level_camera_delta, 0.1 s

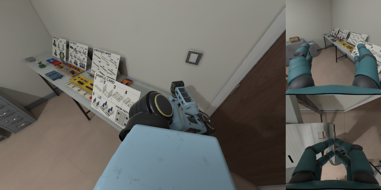R 251 620 492, 8 100 -5, 83 -10 -55, 0, tips 19 -4 127, 19 8 130, -19 8 131, -19 -4 129. L -421 124 -150, -48 7 88, 88 6 47, 112, tips 19 66 131, 19 -66 131, -19 -66 131, -19 66 131. Base. Head -80 44. Camera 641, 0 70 72, 100 0 0

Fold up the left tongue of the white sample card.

R494500505477500467501t500521487i500460465m500458463r500536471 L500500500500500500500t500500500r500500500 B500500500
